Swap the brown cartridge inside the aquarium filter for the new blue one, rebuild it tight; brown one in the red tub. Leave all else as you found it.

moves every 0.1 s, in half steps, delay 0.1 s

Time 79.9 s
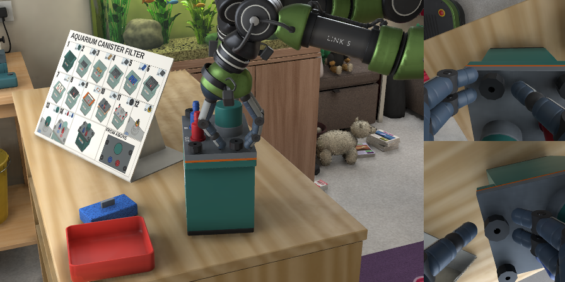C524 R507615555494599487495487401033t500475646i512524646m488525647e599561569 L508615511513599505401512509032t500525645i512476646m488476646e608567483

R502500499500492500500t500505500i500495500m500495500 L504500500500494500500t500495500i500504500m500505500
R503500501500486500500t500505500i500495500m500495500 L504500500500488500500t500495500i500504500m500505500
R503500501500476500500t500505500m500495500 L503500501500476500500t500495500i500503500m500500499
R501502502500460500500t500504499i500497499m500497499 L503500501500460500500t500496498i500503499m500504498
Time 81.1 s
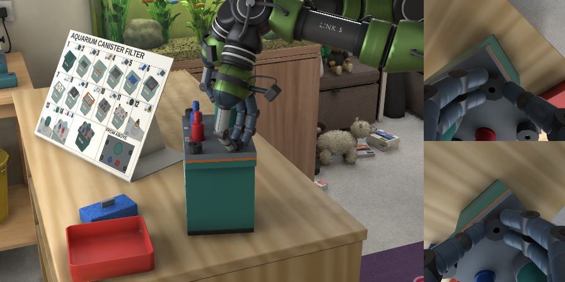C524 R506615555510599489588486455014t500484644i512514646m488516646e606565573 L509615510502599514451513414013t500516643i512485645m488485645e605565487

R501498497500408504500 L507498501497408499500t500473485i500523489
L506498499497446499500m500523489
Rt500518492i500484494m500485494 L504498500t500475486i500521490m500522490
R504498498498494501500t500516493i500486494m500487495 Lt500480491i500516493m500517493
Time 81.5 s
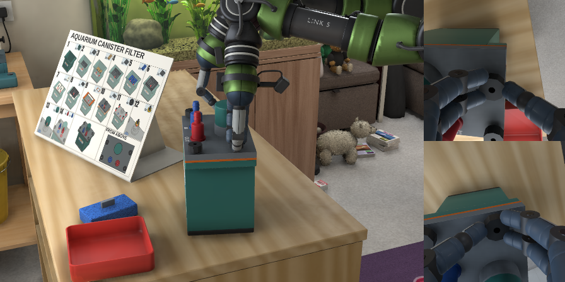C524 R506615555512599495599488502014t500484644i512514646m488516646e607566575 L509615510495599512498512401013t500516643i512486645m488485645e600561490

Rt500519492i500484493m500485494 Lt500482492i500515494m500516494
Rt500518493i500485494
Rt500515494i500487495m500488495
hold
hold
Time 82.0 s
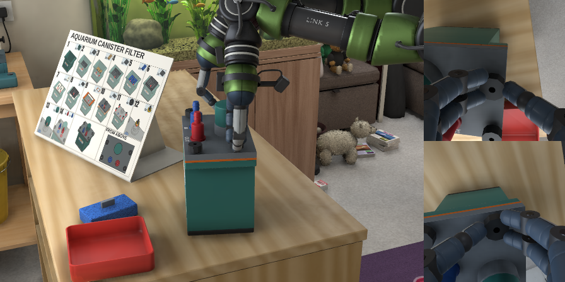C524 R506615555512599494599488503014t500484644i512515646m488516646e607566575 L509615510495599512498512401014t500516644i512486645m488485646e599561490

R502498499t500515494m500488496
hold
Rt500514494
Rt500515494m500487495
Rt500517493i500485494m500485494 Lt500483493m500515494
Rt500519491i500483493m500484493
Rt500520491m500483493
R504498498t500510496i500491497m500491497 L502498499500502500500t500491496i500508497m500508497
R504498498500502500500t500499500i500500501m500500501 L502498499500504500500t500499500i500500501m500501500
R504498498500512500500t500498500i500501500m500502500 L502498499500512500500t500501500i500498500m500498500
R504500498500526500500t500497500i500503500m500503500 L502500499500524500500t500502500i500497500m500497500
